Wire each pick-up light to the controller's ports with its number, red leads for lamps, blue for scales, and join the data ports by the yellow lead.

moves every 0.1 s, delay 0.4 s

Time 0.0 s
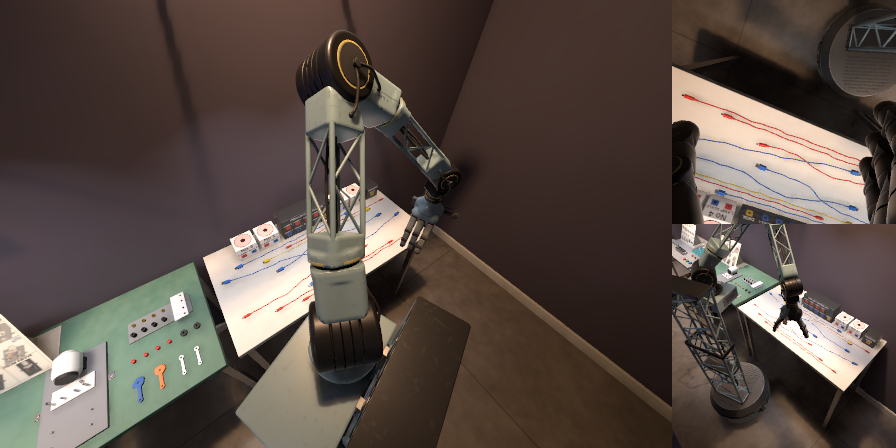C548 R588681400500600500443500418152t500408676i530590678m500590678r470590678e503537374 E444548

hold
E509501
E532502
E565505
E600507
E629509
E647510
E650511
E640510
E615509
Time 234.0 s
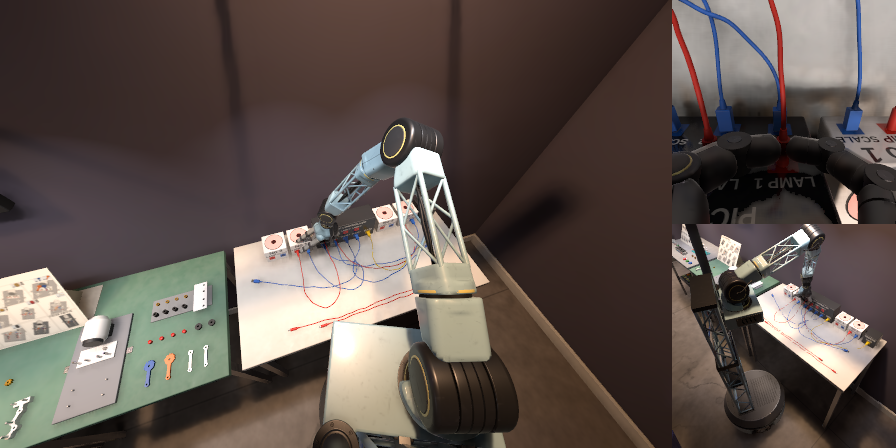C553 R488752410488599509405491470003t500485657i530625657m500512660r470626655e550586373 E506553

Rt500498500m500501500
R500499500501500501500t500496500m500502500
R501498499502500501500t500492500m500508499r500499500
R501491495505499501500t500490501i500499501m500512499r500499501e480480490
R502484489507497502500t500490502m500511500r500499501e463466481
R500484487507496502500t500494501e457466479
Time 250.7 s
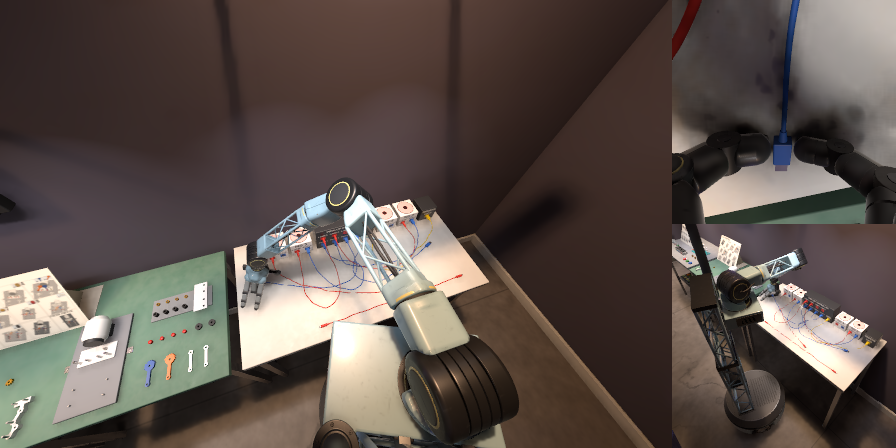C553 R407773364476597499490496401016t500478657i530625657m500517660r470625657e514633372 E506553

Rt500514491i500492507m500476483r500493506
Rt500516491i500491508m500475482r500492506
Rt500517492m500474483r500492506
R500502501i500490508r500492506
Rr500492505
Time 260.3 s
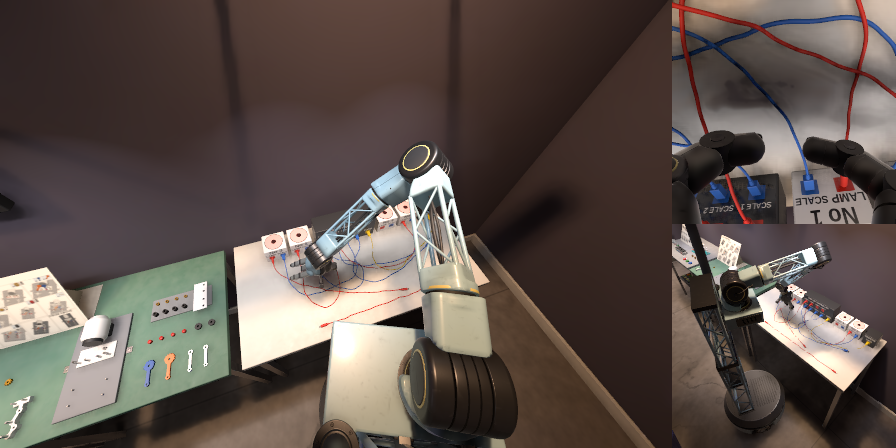C553 R489755370495597526400496499031t500472658i530624657m500526660r470621660e574607377 E506553

R567501486498528500500e559504479
R568502487498528500500e559503475
R568502488498528500500e560500471
R568503488498528500500e559500467
R567504489498528500500
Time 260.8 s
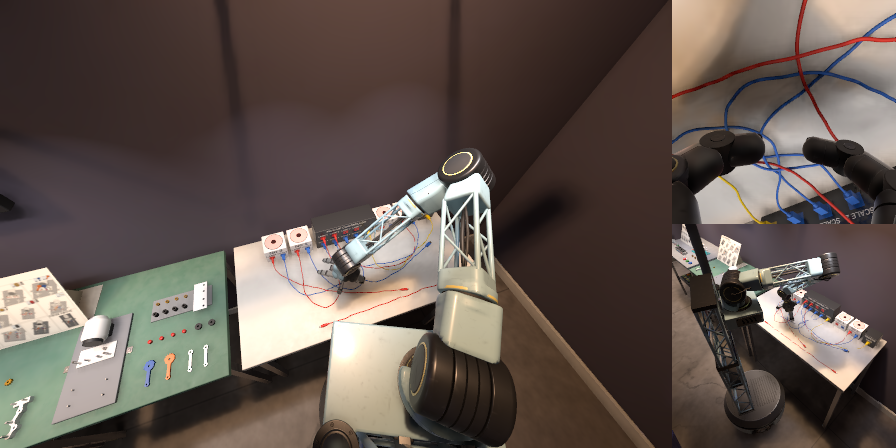C553 R522755362507597521412496547031t500472658i530625657m500526660r470625657e604610370 E506553

R568506491499528501500
R567508493499528501500
R564512495499527501500e549504456
R557517498499525501500
R540522500500519500500
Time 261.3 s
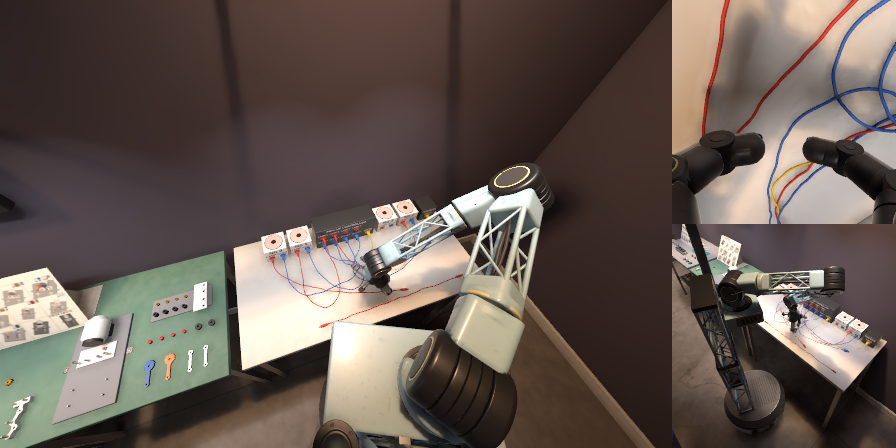C553 R556756357514598513444497583031t500472658i530625657m500526660r470625657e634609352 E506553

R522523501500512500500
R507516501500506500500
hold
hold
hold
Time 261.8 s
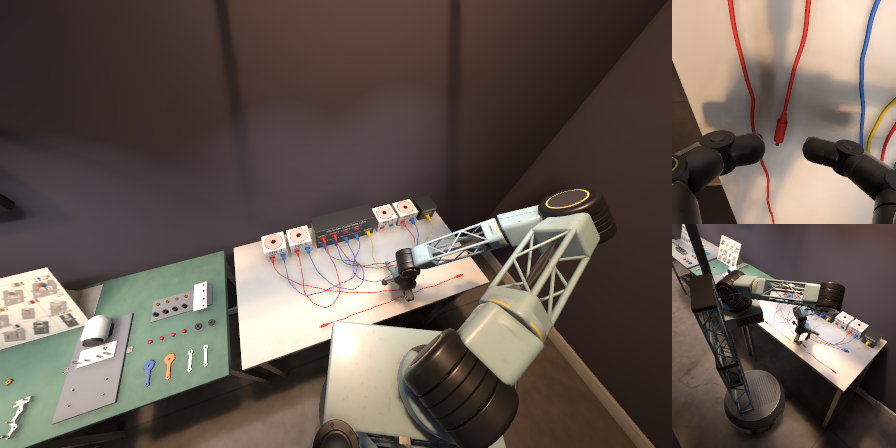C553 R582764355516599505482497598031t500472658i530625657m500526660r470625657e651614336 E506553

hold
hold
R500503501501501500500t500501500m500498500
R499506502501503501500t500505500m500495500
R498509503502504501500
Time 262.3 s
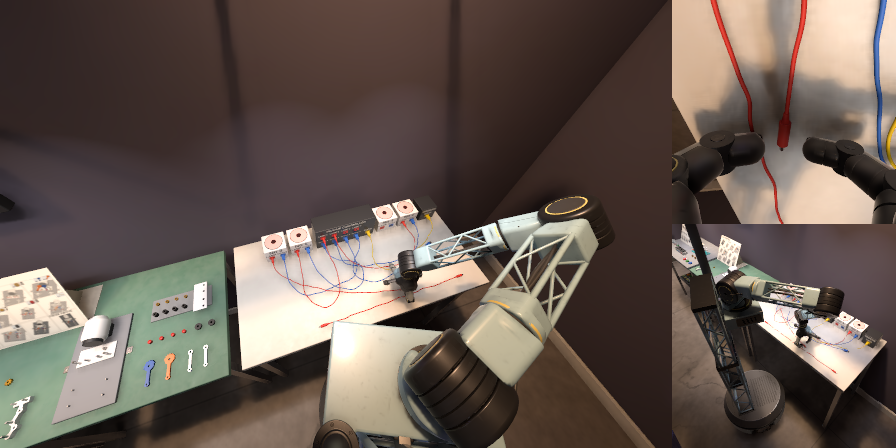C553 R584767355516599505486498599031t500472658i530625657m500526660r470625657e652615336 E506553

R498510503502503501500m500495500
R499510501t500503500m500495500
R500509500t500503500m500495500
R499507500t500503500m500495500
R499505500t500503500m500495500
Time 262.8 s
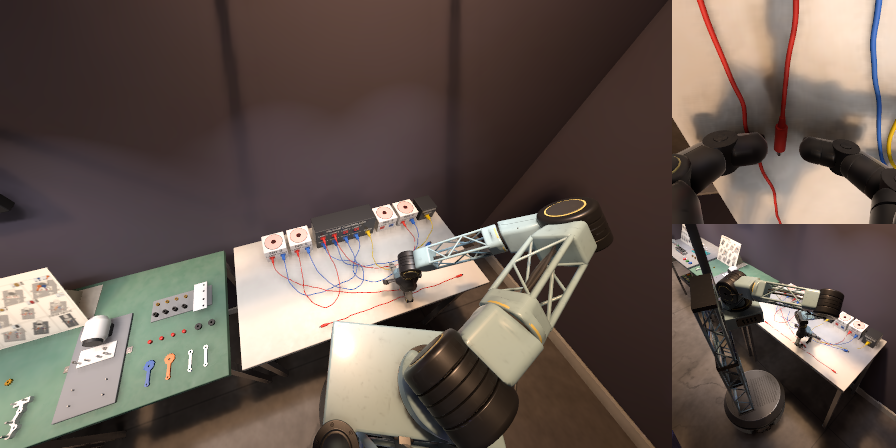C553 R583770356516599506490496599023t500476658i530625657m500522660r470625657e653619335 E506553

R499505501t500503501m500495500
Rm500495500
R500505501501501500500t500503502m500496501
Rm500496501
Rt500502500i500499501m500495498r500499501
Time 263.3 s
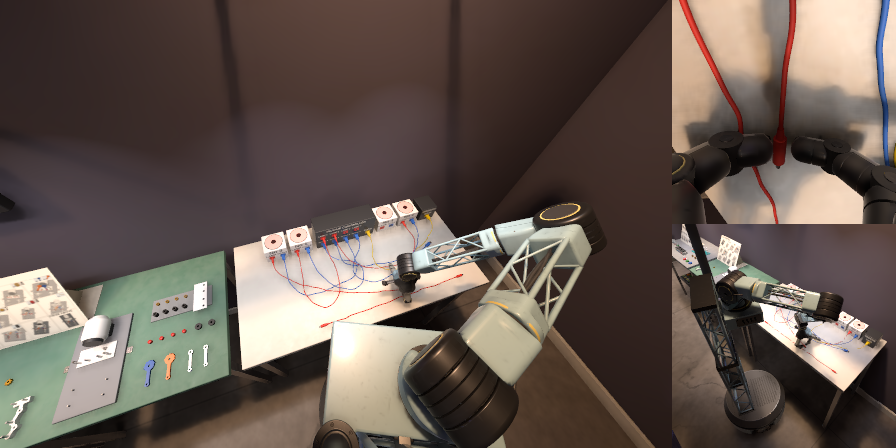C553 R583773356515599506490495599011t500480656i530625657m500514660r470625657e653621336 E506553

R500506502t500509496i500496503m500484491r500496504
Rt500516492i500492507m500475483r500493506
Rt500516492i500492507m500474482r500491507
R500505501t500517492m500474482r500490507
Rt500517491i500490508r500493505
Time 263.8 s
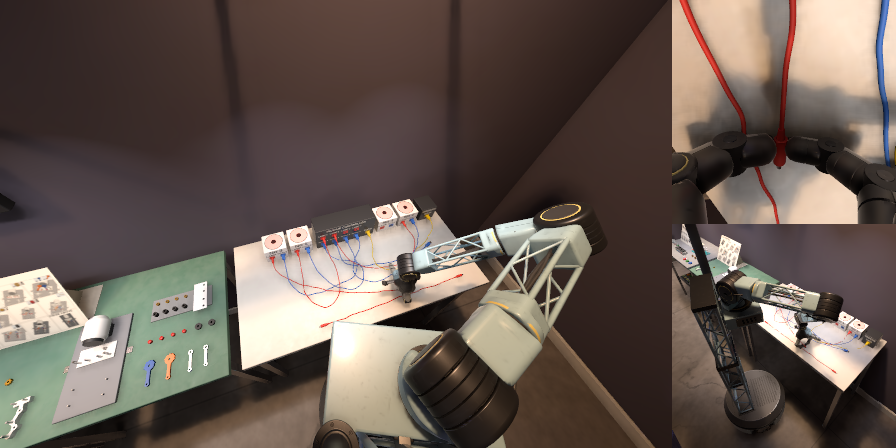C553 R583773356515599506491495599006t500482656i530625657m500511660r470625657e653622336 E506553

Ri500490508m500473481
Rr500499501
hold
hold
hold
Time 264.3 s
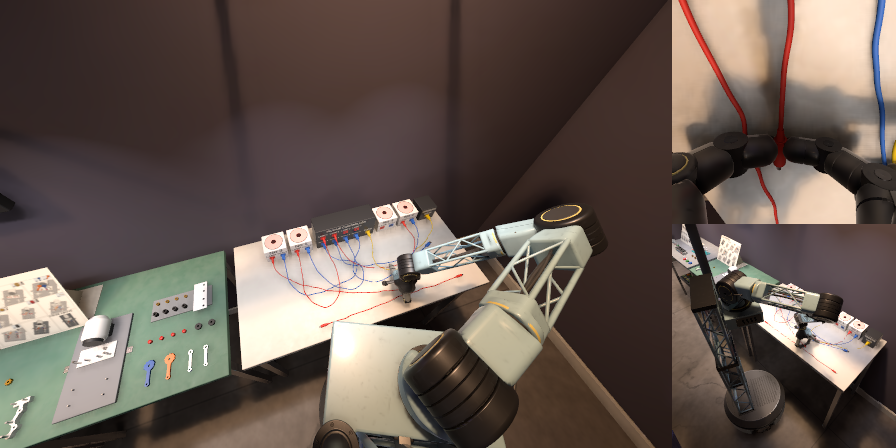C553 R583773357515599508491494599003t500482656i530622660m500509659r470609669e653622335 E506553

Ri500505495r500506495
hold
Rt500517491r500506495
Rr500507495
hold
hold
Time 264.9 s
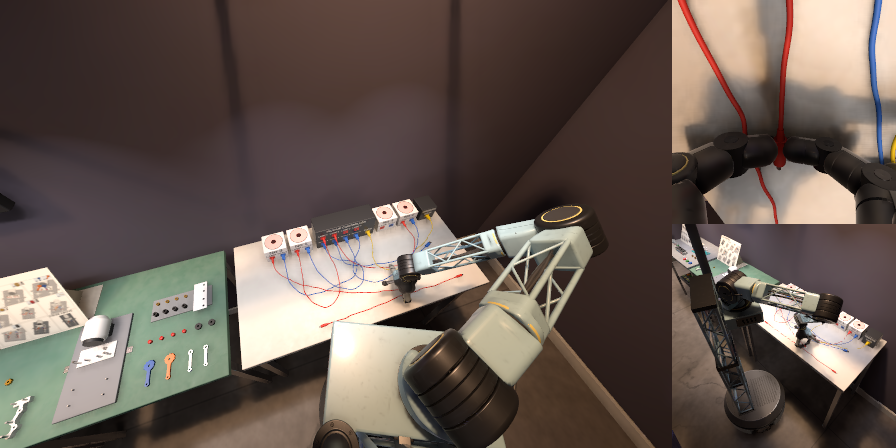C553 R583773357515599508491494599003t500483656i530624658m500509659r470610669e653622335 E506553

Rr500506495
hold
hold
R498501501498499504500
R496496501495498509500e506490491
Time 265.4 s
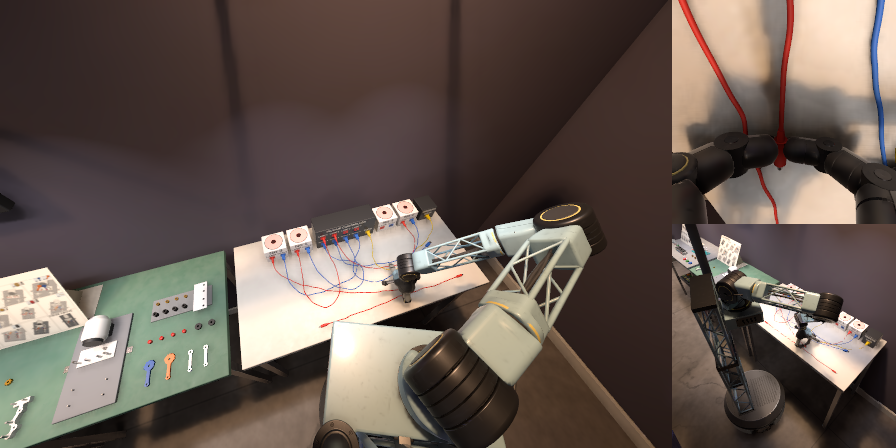C553 R583773357515599507491495599003t500483656i530626655m500509659r470617664e653622336 E506553

R493489502492495513500
R489482504492491516500
R486479508493487516500e491459504
R484480511494485515500
R480480514494484513500
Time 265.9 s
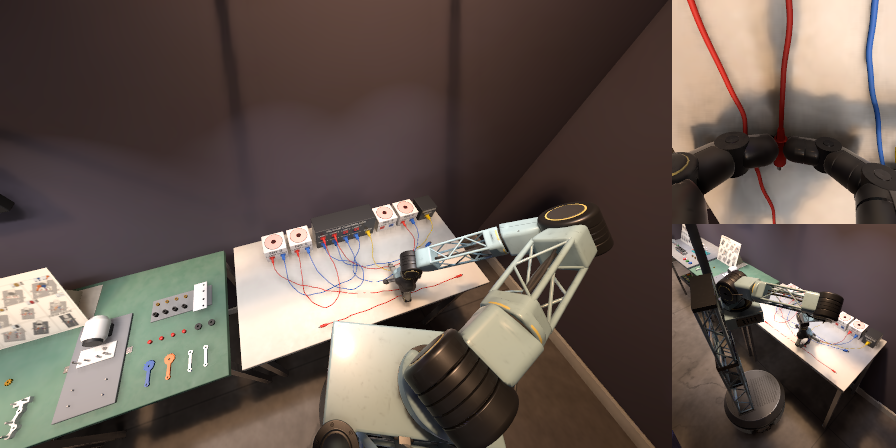C553 R581770357503600499486501599003t500483657i530626655m500509660r470617664e654617333 E506553

R475480518495481512500
R470480522497477511500
R467481526500475509500
R465482527502474508500
R465484528503474507500
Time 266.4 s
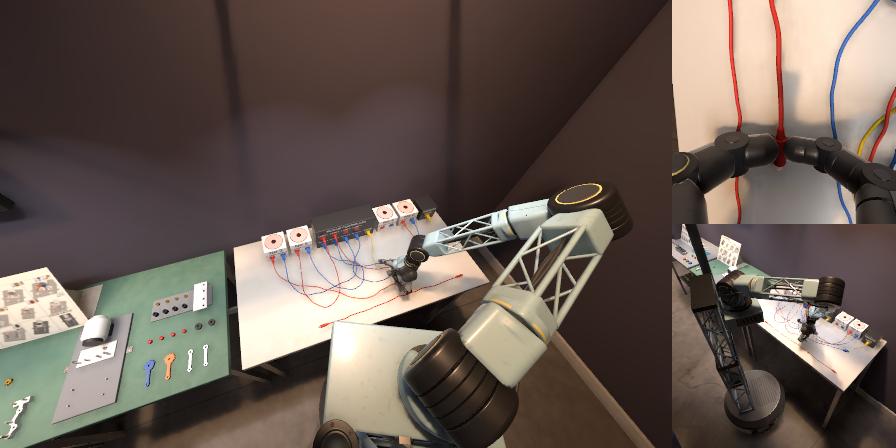C553 R572761362484598489461504592003t500483657i530626655m500509660r470617664e649603336 E506553

R465486529504474506500
R465488529504474506500
R465488530504474507500e488519515
R465489529504474507500e489523514
R466490530504475507500
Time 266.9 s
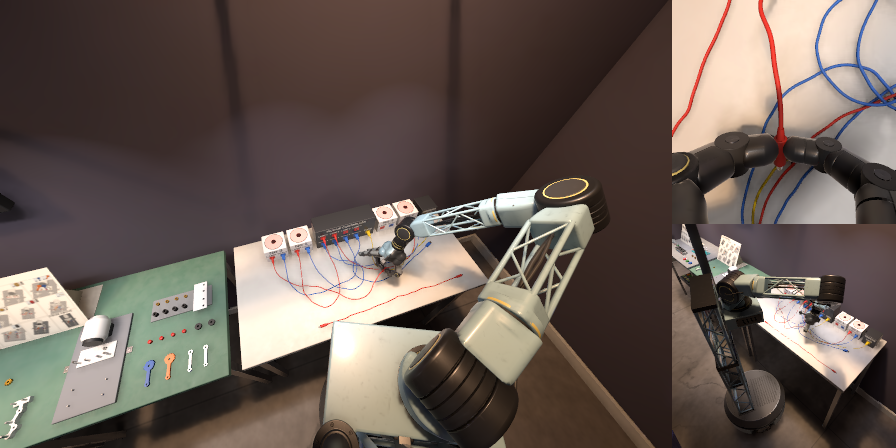C553 R555752375477596483425494566003t500483657i530626655m500509660r470617664e643606343 E506553

R465492530504475508500
R465493531505475508500
R467495531507476509500e485525513
R469498531509478511500e490530509
R473504530511481514500e499534501
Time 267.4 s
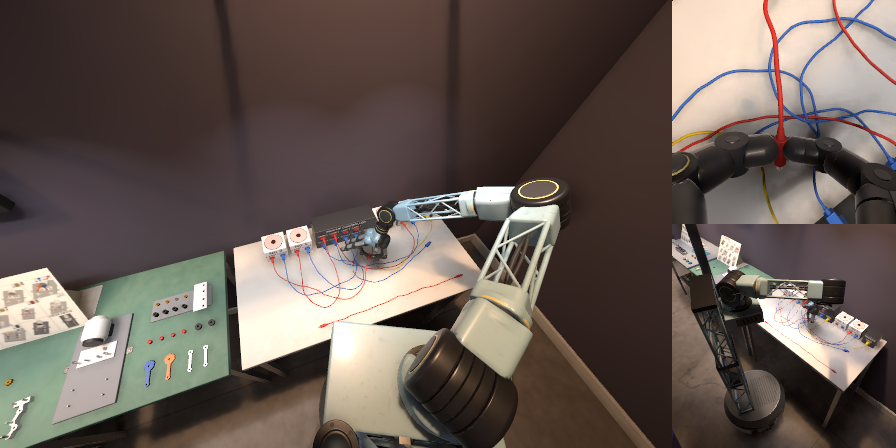C553 R537747390474594478405480526003t500483657i530626655m500509660r470617664e636617352 E506553

R477508529514484516500e505538495
R483514524515489517500
R488515519515494517500
R494514513512500515500
R497510508509503511500
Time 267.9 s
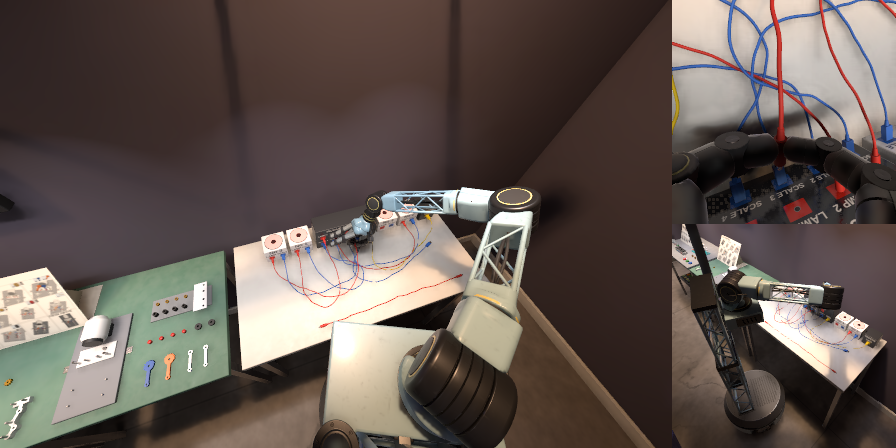C553 R522747405463591482409460486003t500483657i530626655m500509660r470617664e632632355 E506553

R499505504506503506500
hold
hold
hold
hold
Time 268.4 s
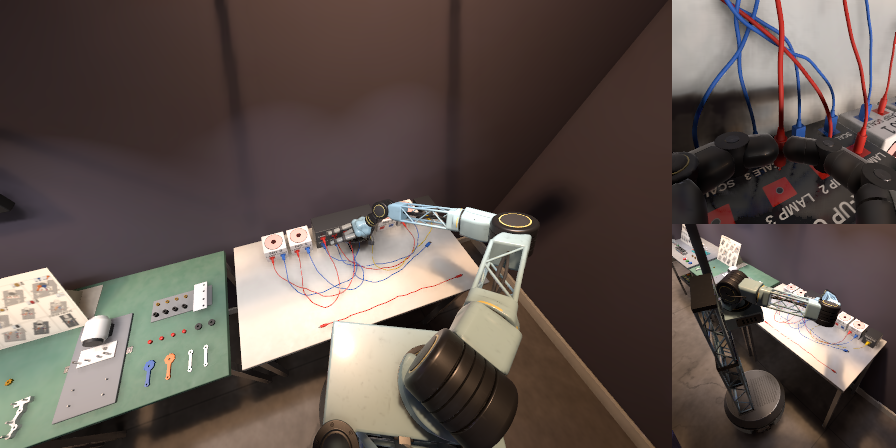C553 R518752412445583496420446474003t500483657i530626655m500509660r470617664e638647347 E506553

hold
R499499502499500501500
R499498504497499502500
R499497506497499502500
R499497507497499502500
R499497508497499502500
